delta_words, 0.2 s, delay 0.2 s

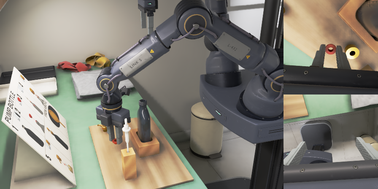R 12 287 1240, 0 100 0, -22 0 98, 110. L -112 578 864, 2 100 3, 82 0 -58, 23. Base. Camera 633, -2 43 90, 100 4 0

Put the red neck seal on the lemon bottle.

R right 0 tipaway 0 L right 35 up 90 near 10 tipaway 9 ccw 8 tipright 5 close 9 B500500500
